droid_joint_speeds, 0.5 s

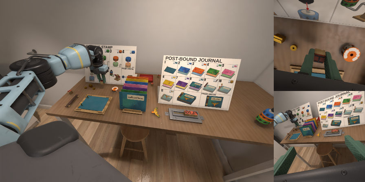R joints 31 49 63 143 -60 87 12, 295 -318 320, 62 73 -28, 71 -68 -21, 110. L joints 119 56 -96 53 -87 88 13, 575 561 65, -1 0 -100, 28 -96 -1, 23. Torso joints 406. Base. Head 30 40. Camera 187 43 463, 67 38 -64, 50 -87 0

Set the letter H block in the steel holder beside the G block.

[-0.01, -0.01, 0.00, 0.00, -0.01, 0.00, -0.01, 0.00, 0.35, -0.10, 0.04, 0.36, 0.05, 0.35, 0.96, 1.00, 0.003, 0.000, 0.000, 0.000, 0.00, 0.00]
